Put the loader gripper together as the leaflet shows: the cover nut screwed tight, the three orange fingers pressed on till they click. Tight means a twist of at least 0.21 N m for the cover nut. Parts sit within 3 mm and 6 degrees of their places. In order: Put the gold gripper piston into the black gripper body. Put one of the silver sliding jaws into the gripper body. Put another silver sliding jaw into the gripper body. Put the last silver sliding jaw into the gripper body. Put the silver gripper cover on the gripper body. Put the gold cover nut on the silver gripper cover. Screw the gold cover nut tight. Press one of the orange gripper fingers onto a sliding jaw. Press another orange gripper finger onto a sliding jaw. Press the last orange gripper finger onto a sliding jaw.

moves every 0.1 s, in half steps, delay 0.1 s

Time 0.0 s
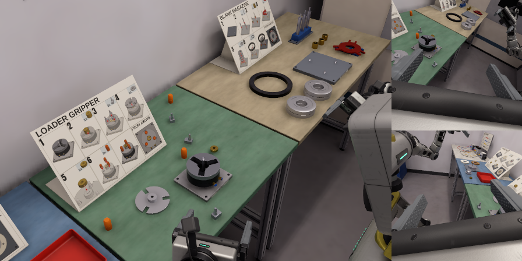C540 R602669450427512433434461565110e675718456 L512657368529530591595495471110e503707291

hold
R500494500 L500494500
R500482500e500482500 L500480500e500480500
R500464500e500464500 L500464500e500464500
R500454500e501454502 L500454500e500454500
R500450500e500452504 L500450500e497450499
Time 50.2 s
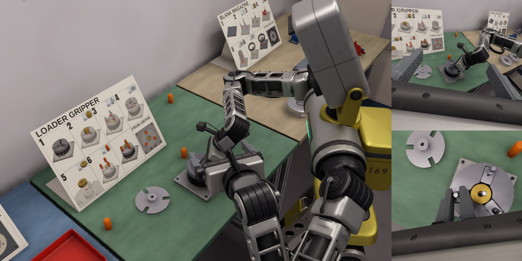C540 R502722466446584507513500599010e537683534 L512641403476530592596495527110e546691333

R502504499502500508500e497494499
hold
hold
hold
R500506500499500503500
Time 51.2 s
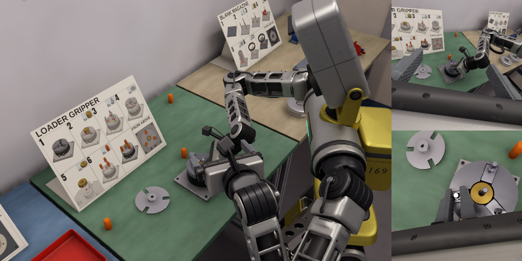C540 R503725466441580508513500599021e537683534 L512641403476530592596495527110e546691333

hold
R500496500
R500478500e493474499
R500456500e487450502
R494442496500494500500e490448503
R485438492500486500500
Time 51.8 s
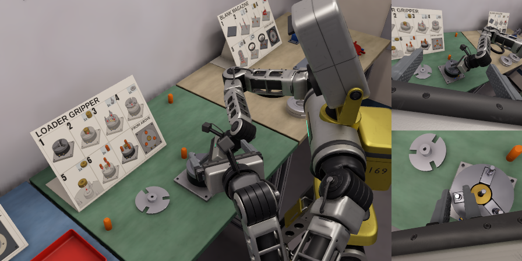C540 R503720466441580508513500599021e535678534 L512641403476530592596495527110e546691333

R470450489500476500500
R456468484500470500500
R444482479500468500500
R436490476498466501532
R431502474498466501500
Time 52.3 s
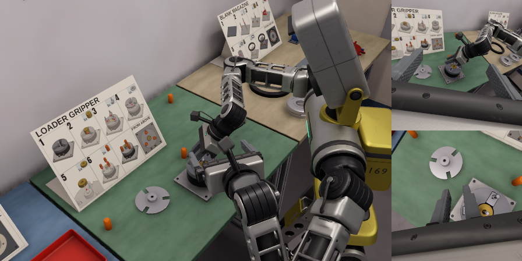C540 R493709463441580495491500600021e536670537 L512641403476530592596495527110e546691333

R428514474500466500500
R429528471500466500500
R430540473499466503500
R436556476499466503500
R444570479500466500500
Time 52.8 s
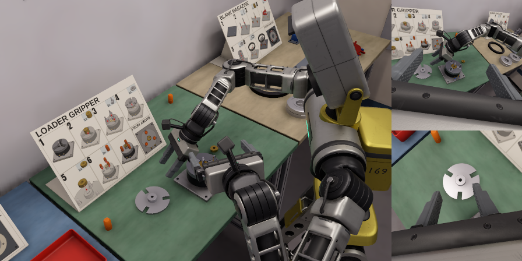C540 R474714456445580476459500591053e535673534 L512641403475530592596495527110e546691333

R456576484500472500500
R469574487498480501500e498530479
R482564491498488501500
R491548496
R496528497
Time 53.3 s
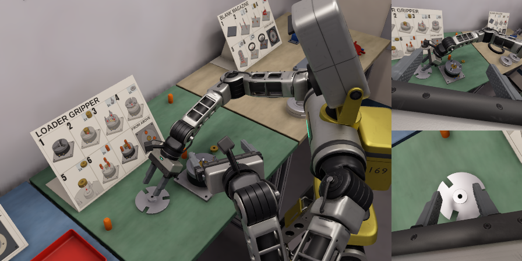C540 R462732452452580464440500580053e534681528 L512641403475530592596495527110e546691333

hold
hold
hold
R501518502
R500534500
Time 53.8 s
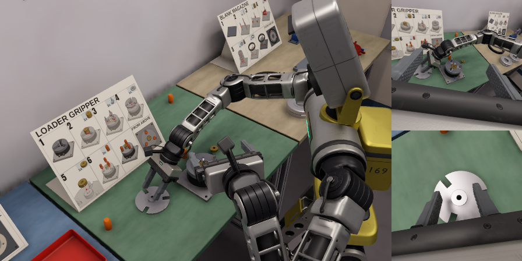C540 R462736452452580463440500580053e534683527 L512641403476530592596495527110e547691333

R502532499
R500520500
R500510500
hold
hold
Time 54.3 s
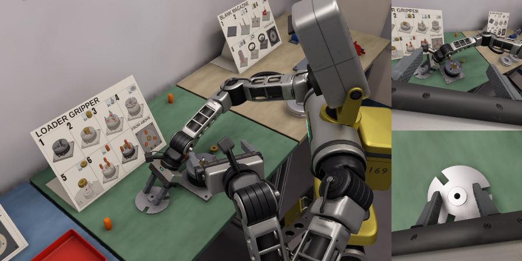C540 R462742452452580463440500580053e534686526 L512641403476530592596495527110e546691333

R500500500500500500460
R500500500500500500460
R500500500500500500460
R500500500500500500490
R500496500500500500490
R503476501500500500490
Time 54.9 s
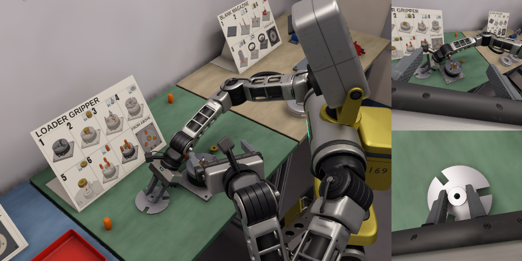C540 R462742452452580463440500580031e534686526 L512641403476530592596495527110e547691333

R507448505500498500500
R522426513501494502500
R539416520500492500500
R553418529500490500500
R563426535500488500500
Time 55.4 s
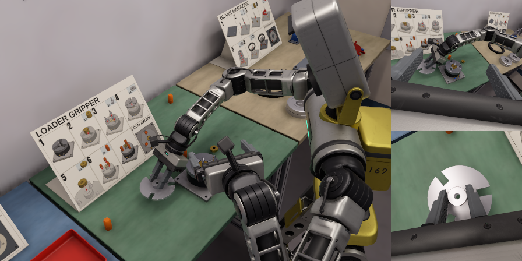C540 R468725455453580461436500577031e535680533 L512641403476530592596495527110e546691333

R572436540500490500500e533462566
R578444543500490500500
R584456547499488498500
R585466549499488498500
R582484546500488500500
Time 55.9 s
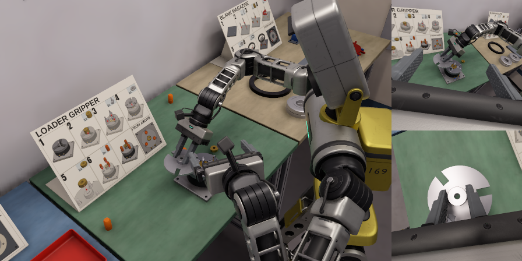C540 R490710466457580457429500570031e546671551 L512641403476530592596495527110e546691333

R574502541500488500500
R557518532499490498500
R535524520
R518516509502498499500
hold
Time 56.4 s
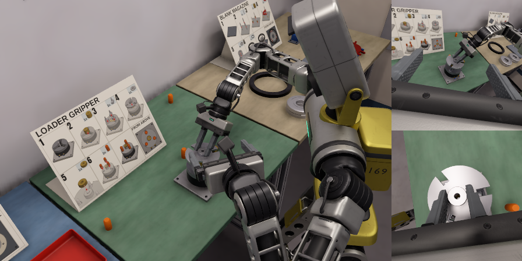C540 R505713475461580454424500564031e561671563 L512641403476530592596495527110e546691333

R500500500
hold
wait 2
R500502500498500501500
R500506500
R501510502
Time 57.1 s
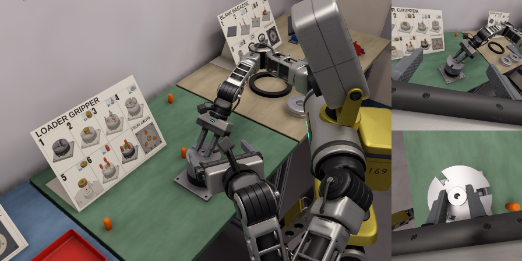C540 R505713475461580454423500564031e561672563 L512641403476530592596495527110e546691333

R500512500
R500514500
R500516500
R500518500
R500518500
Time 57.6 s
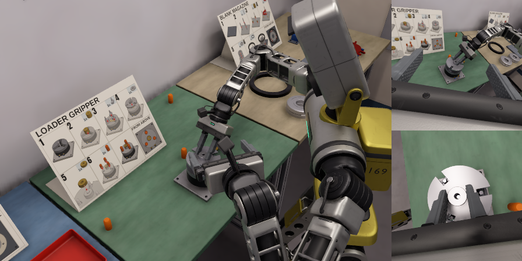C540 R505717475461580453423500564031e562674563 L512641403476530592596495527110e546691333

R502518499
R500516500e500500500
hold
R500500500
hold
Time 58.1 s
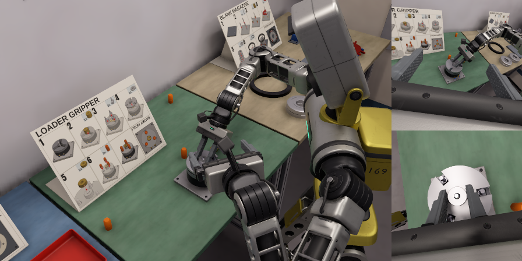C540 R505722475461579453423500564031e562675563 L512641403476530592596495527110e546691333

hold
R500502500
R500506500
R500506500
R500504500500500500510
hold
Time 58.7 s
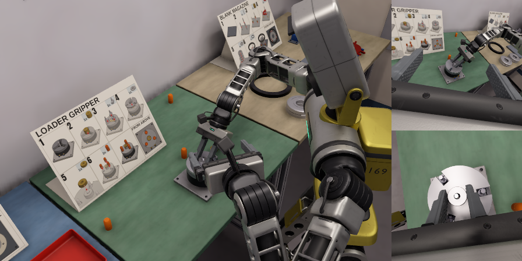C540 R505723475461579453423500564031e562675563 L512641403476530592596495527110e546691333

hold
R501500502
hold
hold
R500498500
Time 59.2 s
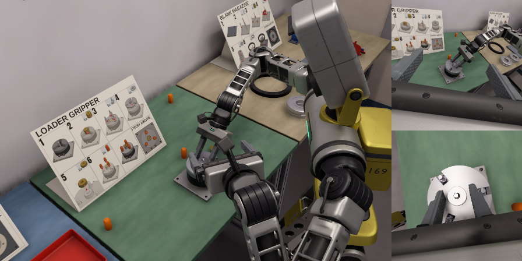C540 R505723475461579453423500564041e562675563 L512641403476530592596495527110e546691333

R500476500
R501456502502500499500
R505458515510502493500
R509474531517506485500
R515496548521508480500
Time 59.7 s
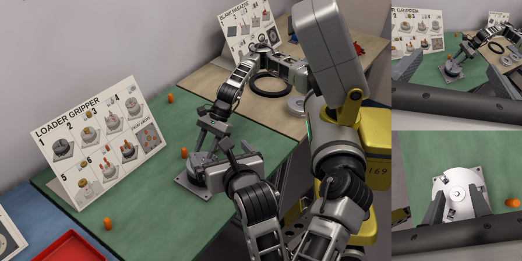C540 R506715478465585460425500566041e561670563 L512641403476530592596495527110e546691333

R521516563525508478500
R523530576527508478500
R524538582526508476511
R525548584526508476500e520496512
R525554581526508476500e513496507
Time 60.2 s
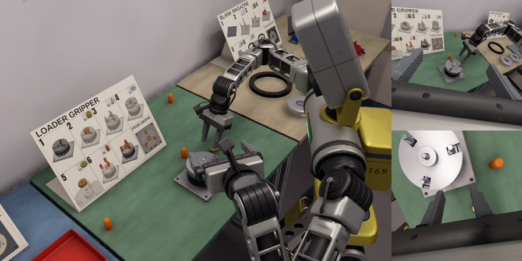C540 R512722496481596481429500571052e564668566 L512641403476530592596495527110e546691333

R523560571524508477500
R519560560522508478500
R515552542516506483500
R508542525
R504524512504500498500
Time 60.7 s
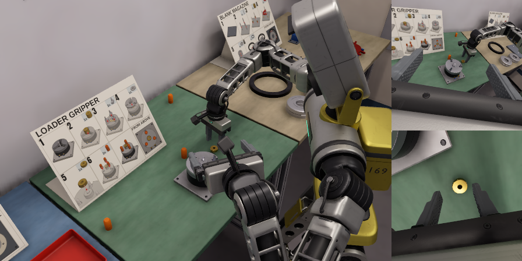C540 R518737512500600499434500575052e566670566 L512641403476530592596495527110e546691333

hold
hold
hold
R497516499
R496532500
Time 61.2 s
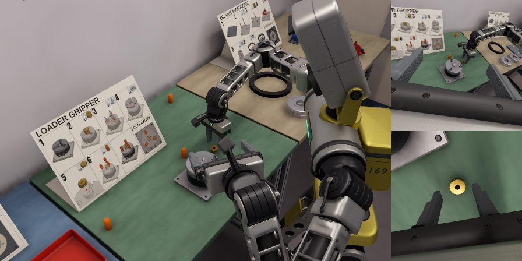C540 R518739513500600500434500575052e566671566 L512641403476530592596495527110e546691333

R496532500
R498520501
R500508500
R500502500
hold
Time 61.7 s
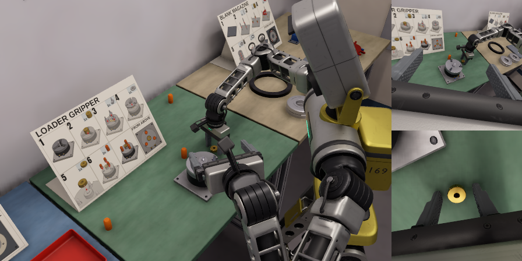C540 R517745513500600500434500575052e565674565 L512641403476530592596495527110e546691333

R500500500500502500460
R500500500500502500460
R500500500500500500460
hold
R500496500
R501480497500496500500
